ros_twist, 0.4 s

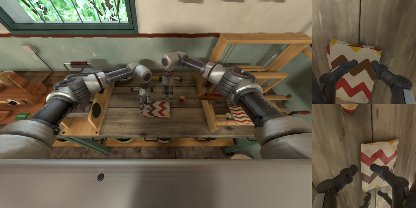R 600 -75 981, -21 1 -98, -98 2 21, 23, tips 0 -21 145, 23 102 129, 0 20 146, -23 102 129. L 565 71 935, -9 1 -100, 100 -1 -9, 23, tips 0 21 145, 23 -103 129, 0 -19 147, -23 -103 129. Base. Head 0 56. Camera 121 0 1557, 56 0 -83, 0 -100 0

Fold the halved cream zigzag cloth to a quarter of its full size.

right_twist: {linear: {x: 0.000, y: 0.000, z: 0.000}, angular: {x: 0.00, y: 0.00, z: 0.00}}
right_gripper: {position: 0.023}
right_thumb: {thumb_x: 0.000, thumb_y: 0.000, thumb_z: 0.000}
right_index: {index_x: 0.000, index_y: 0.000, index_z: 0.000}
right_middle: {middle_x: 0.000, middle_y: 0.000, middle_z: 0.000}
right_ring: {ring_x: 0.000, ring_y: 0.000, ring_z: 0.000}
left_twist: {linear: {x: -0.191, y: 0.005, z: -0.005}, angular: {x: 0.00, y: -0.11, z: 0.00}}
left_gripper: {position: 0.023}
left_thumb: {thumb_x: 0.000, thumb_y: 0.000, thumb_z: 0.000}
left_index: {index_x: 0.000, index_y: 0.000, index_z: 0.000}
left_middle: {middle_x: 0.000, middle_y: 0.000, middle_z: 0.000}
left_ring: {ring_x: 0.000, ring_y: 0.000, ring_z: 0.000}
cmd_vel: {linear: {x: 0.000, y: 0.000}, angular: {z: 0.000}}
head: {pan: 0.00, tilt: 0.00}
